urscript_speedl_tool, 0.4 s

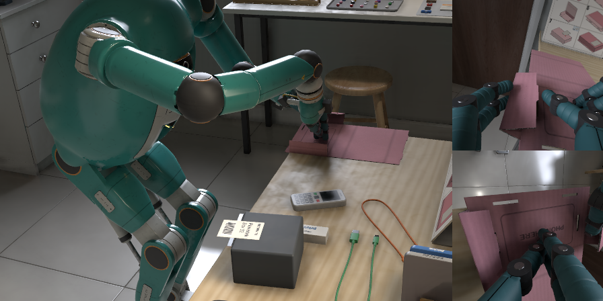R 172 708 1361, 15 94 32, 38 -35 85, 0, tips 0 21 144, 12 23 158, -12 22 157. L 201 696 1481, 86 38 -35, -30 -18 -94, 38, tips 0 28 146, 12 -28 147, -12 -27 147. Base. Camera 725, -4 47 88, 100 8 0

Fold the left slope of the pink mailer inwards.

speedl(in_tool([0.000, 0.000, 0.000, 0.00, 0.00, 0.00]), a=5) # right
rq_move(255) # right
set_thumb([0.000, 0.000, 0.000]) # right
set_index([0.000, 0.000, 0.000]) # right
set_middle([0.000, 0.000, 0.000]) # right
speedl(in_tool([0.016, -0.021, -0.011, -0.01, 0.01, -0.51]), a=5) # left
rq_move(179) # left
set_thumb([0.000, 0.000, 0.000]) # left
set_index([0.000, 0.000, 0.000]) # left
set_middle([0.000, 0.000, 0.000]) # left
set_base([0.000, 0.000, 0.000])
